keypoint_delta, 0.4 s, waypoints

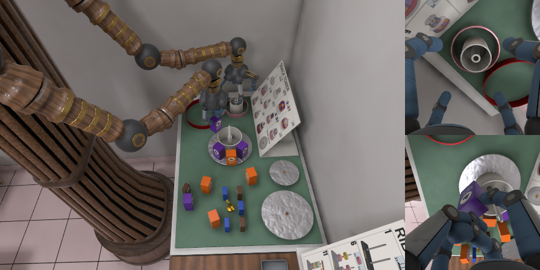R -29 976 842, 0 100 -2, 73 -1 -68, 0, tips 0 20 148, 30 0 181, 0 -24 109, -31 0 180. L 91 1047 1082, 0 100 0, 13 0 -99, 136, tips 0 78 178, 78 0 179, 0 -78 179, -78 0 179. Base. Camera 1195, -7 79 60, 100 9 0

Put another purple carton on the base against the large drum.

R506511523502500504501500503t500508490i485500493m500498504r516500493 L500500499500499496499499505t500500500i500500500m500500500r500500500 B500500500
